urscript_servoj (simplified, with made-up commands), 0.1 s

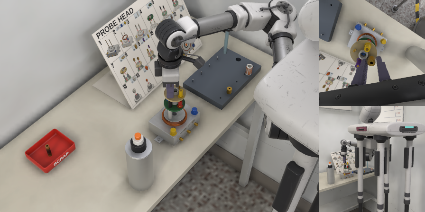R joints 54 95 -74 128 -76 99 -152, 598 67 191, 0 0 -100, -74 67 0, 23. Torso joints 687. Base. Camera -97 766 1258, 48 -45 -76, -70 -72 -1
servoj([0.9393, 1.6555, -1.2936, 2.2319, -1.3306, 1.7320, -2.6497])
rq_move(203)
set_torso([0.687])
set_base([0.000, 0.000, 0.0000])

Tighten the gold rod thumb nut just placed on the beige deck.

servoj([0.9340, 1.6311, -1.2876, 2.2344, -1.3450, 1.7521, -2.8701])
rq_move(228)
